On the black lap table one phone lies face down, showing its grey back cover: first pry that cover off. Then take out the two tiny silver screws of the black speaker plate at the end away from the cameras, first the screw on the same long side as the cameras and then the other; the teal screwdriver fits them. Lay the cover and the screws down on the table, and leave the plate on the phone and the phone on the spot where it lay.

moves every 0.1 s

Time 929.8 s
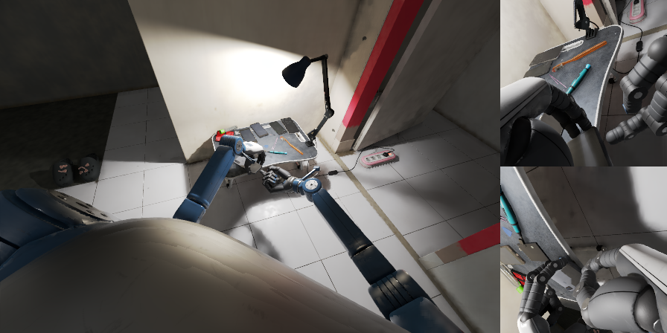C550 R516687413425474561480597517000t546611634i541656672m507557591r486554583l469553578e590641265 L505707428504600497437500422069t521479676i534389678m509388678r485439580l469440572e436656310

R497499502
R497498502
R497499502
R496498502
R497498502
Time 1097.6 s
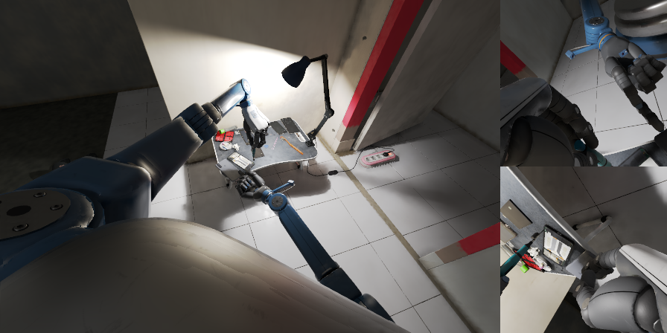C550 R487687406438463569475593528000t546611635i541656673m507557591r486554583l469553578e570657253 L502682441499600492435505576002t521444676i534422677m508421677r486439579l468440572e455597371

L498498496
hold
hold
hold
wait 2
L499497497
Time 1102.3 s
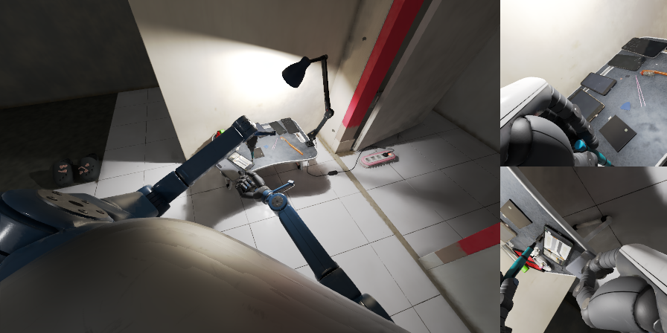C549 R492684408437462568475593528000t546611635i541656673m507557591r486554583l469553578e578654258 L504680440506600507513506401002t521444676i534422677m509420677r486439579l468440572e423642331

L503500498499473502500
L503501499499472502500e542506504
L503500499500472502500
L503500498500472502500
L503500498499472502500
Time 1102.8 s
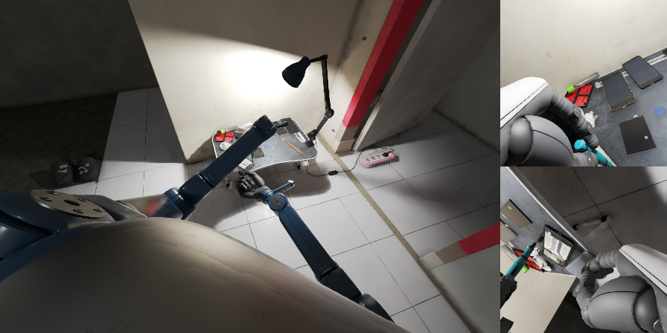C549 R492684408437463568475593528000t546611635i541656673m507557591r486554583l469553578e578654258 L505680440502600509560506420002t521444676i534422677m509420677r486439579l468440572e444646332

L503500499499472502500
L504500500499473501500
L503500500499473501500e541489511
L502501500499472502500
L502500500500472502500
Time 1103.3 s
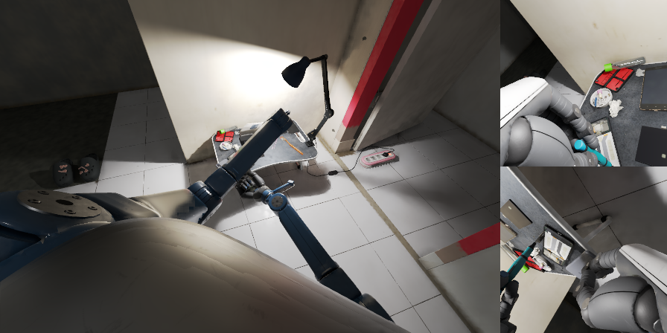C549 R488683406439463570475593528000t546611635i541656673m507557591r486554583l469553578e570653253 L502678438498600508590505457002t521444676i534422677m509420677r486439579l468440572e459640335

L503500500500473501500e546484507
L502500500499478501500e547486501
L502500499499484501500e542489498
L502500498500491501500
hold
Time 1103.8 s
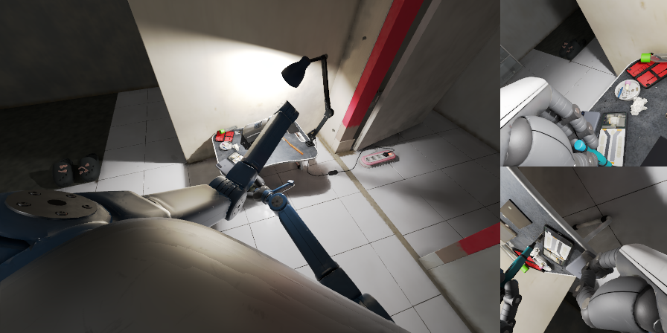C550 R488683406439462570475593528000t546611635i541656673m507557591r486554583l469553578e570653253 L503678438495600506599505491002t521444676i534422677m509420677r486439579l468440572e478635335

hold
L499498499t502486495i498505498e505498499
L499495499e507498498
L500493499e507498499
L500492499500502501500e505499498
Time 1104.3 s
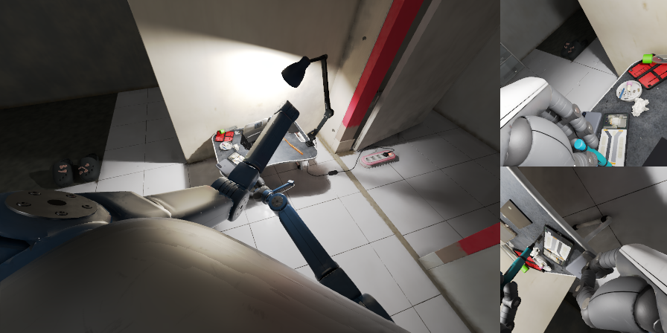C549 R492684408437463568475593528000t546611635i541656673m507557591r486554583l469553578e578654258 L506678440495600506600506494002t521444676i534421678m509420677r486439579l468440572e487636336

L500494499500511501500
L499497499501522500500
L496499499501536500500
L496499498501547500500
L496499498501551500500e431526480
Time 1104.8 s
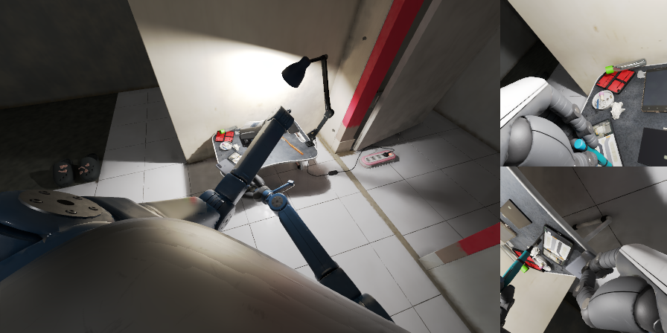C549 R492684408437463568475593528000t546611635i541656673m507557591r486554583l469553578e578654258 L505678440497600507584506446002t521444676i534421678m509420677r486439579l468440572e471646328

L496499499501552499500t501487496i498507498m499506497e425518485
L496498499501553498500e424509490
L496498499501552498500e425500495
L497497500501550498500
L497497501500547497500
